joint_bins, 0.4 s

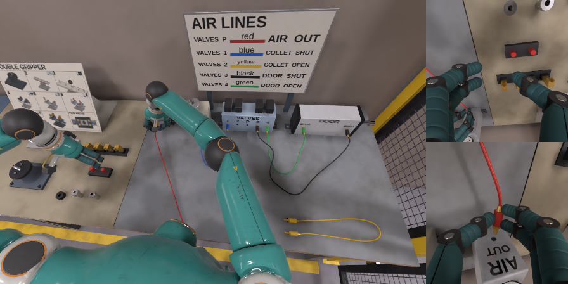R joints 104 5 -56 42 -100 79 134, 567 183 61, 6 34 -94, -20 93 32, 7, tips 0 -11 146, 12 14 147, -12 11 147. L joints 85 105 -49 132 -70 88 132, 348 321 164, 10 -1 -99, 16 99 1, 40, tips 0 29 145, 12 -28 147, -12 -28 146. Torso joints 449. Base. Camera 106 -171 732, 51 14 -85, 13 -99 -8

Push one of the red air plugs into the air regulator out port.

132 123 130 110 131 129 118 0 128 128 128 128 128 128 128 128 128 128 128 128 128 128 128 128 80 128 128 128 128 128 128 128 128 128 128 128 128 128
